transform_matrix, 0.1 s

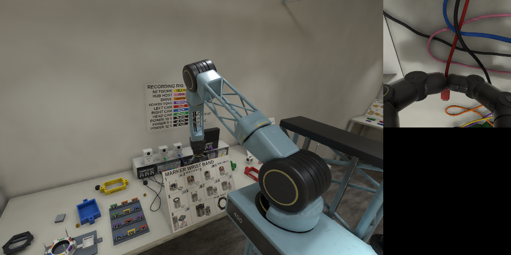R -54 -633 851, -16 -1 -99, -7 -100 2, 0, tips 0 -13 158, 30 112 167, 0 8 161, -30 112 168. Base. Camera 500 222 1636, -44 -81 -39, -88 46 5
matrix: 0.985 -0.070 -0.160 -0.054 -0.073 -0.997 -0.012 -0.633 -0.159 0.023 -0.987 0.851; gripper: 0.000; thumb: 0.000 -0.013 0.158; index: 0.030 0.112 0.167; middle: 0.000 0.008 0.161; ring: -0.030 0.112 0.168
base: 0.000 0.000 0.000

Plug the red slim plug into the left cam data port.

matrix: 0.985 -0.079 -0.155 -0.045 -0.079 -0.997 0.006 -0.605 -0.155 0.006 -0.988 0.861; thumb: 0.000 -0.006 0.154; index: 0.030 0.104 0.172; middle: 0.000 -0.003 0.154; ring: -0.030 0.108 0.171
